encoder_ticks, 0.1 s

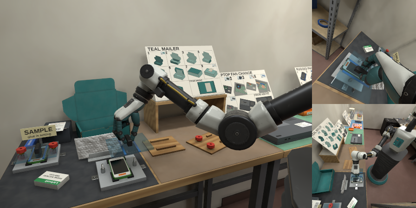R joints 49 -9 75 20 -96 -39, 620 -77 126, -1 0 -100, 63 78 -1, 10, tips 15 34 124, 23 60 126, 6 59 126, -10 42 56, -22 41 51. Torso joints 372. Base. Camera 220 437 427, 47 -84 -27, -87 -48 -1
2607,1945,2903,2272,953,1606,10,15,34,124,23,60,126,6,59,126,-10,42,56,-22,41,51,372,0,0,2048

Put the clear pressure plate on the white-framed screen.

2630,1919,2788,2249,1050,1582,0,17,59,114,22,47,120,6,46,119,-10,43,56,-21,40,52,372,0,0,2048
